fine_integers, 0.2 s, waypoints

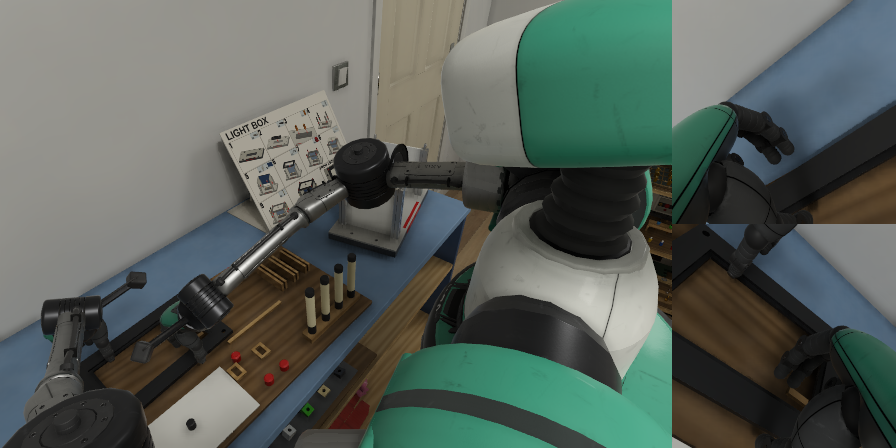R 528 79 924, -1 -3 -100, 99 -16 -1, 50, tips 15 14 124, 24 79 125, 6 79 125, -10 40 66, -22 39 60. L 683 157 923, 2 -3 -100, -99 16 -2, 50, tips 15 -14 125, 24 -79 125, 7 -79 125, -10 -40 66, -21 -39 60. Base. Camera 68 330 1554, 39 -70 -60, -88 -48 -1
52823,7881,92380,23838,20250,-416,4999,1501,1428,12414,2354,7933,12501,645,7920,12494,-996,4000,6607,-2161,3915,5970,68271,15737,92342,20329,-23852,555,5007,1467,-1398,12455,2365,-7919,12536,666,-7891,12518,-1009,-4009,6587,-2105,-3869,5976,0,0,0

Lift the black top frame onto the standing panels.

52846,8029,92040,23839,20253,-416,4484,1501,1928,12414,2354,7733,12501,645,7720,12494,-996,4000,6507,-2106,3913,5903,68436,15744,91998,20325,-23854,555,4424,1567,-1998,12455,2365,-7719,12536,666,-7691,12518,-1013,-4008,6595,-2104,-3869,5876,-3,10,4
